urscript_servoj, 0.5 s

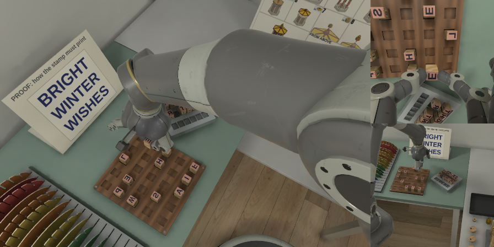R joints -26 37 -13 99 1 47 -31, 622 160 87, 7 3 -100, 91 41 8, 16, tips 0 -21 175, 30 103 173, 0 18 177, -30 103 173. Torso joints 754. Camera 310 263 749, 40 -28 -87, -51 -86 5
servoj([-0.4456, 0.6476, -0.2266, 1.7360, 0.0123, 0.8213, -0.5422])
rq_move(228)
set_thumb([0.000, -0.021, 0.175])
set_index([0.030, 0.103, 0.173])
set_middle([0.000, 0.018, 0.177])
set_ring([-0.030, 0.103, 0.173])
set_torso([0.754])

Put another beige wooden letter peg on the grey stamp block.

servoj([-0.3478, 0.6920, -0.3313, 1.6830, 0.1100, 0.7765, -0.3465])
rq_move(253)
set_thumb([0.000, -0.011, 0.172])
set_index([0.030, 0.095, 0.176])
set_middle([0.000, 0.003, 0.171])
set_ring([-0.030, 0.095, 0.176])
